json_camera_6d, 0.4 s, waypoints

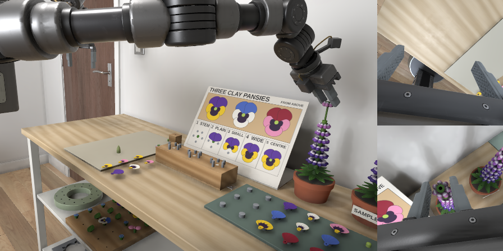R 386 -70 746, 64 62 46, 38 26 -89, 31. L -485 -276 1228, -6 96 26, 96 12 -23, 110. Base. Camera 399, 6 -96 -26
{"right": {"position": [0.386, -0.070, 0.746], "rotation": [0.670, -0.739, 0.070, 0.380, 0.261, -0.887], "gripper": 0.031}, "left": {"position": [-0.485, -0.276, 1.228], "rotation": [0.255, -0.238, 0.937, 0.965, 0.125, -0.231], "gripper": 0.110}, "base": [0.000, 0.000, 0.000]}

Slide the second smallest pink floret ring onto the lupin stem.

{"right": {"position": [0.383, -0.034, 0.755], "rotation": [0.672, -0.737, 0.068, 0.380, 0.264, -0.887], "gripper": 0.046}, "left": {"position": [-0.485, -0.276, 1.228], "rotation": [0.255, -0.238, 0.937, 0.965, 0.125, -0.231], "gripper": 0.110}, "base": [0.000, 0.000, 0.000]}
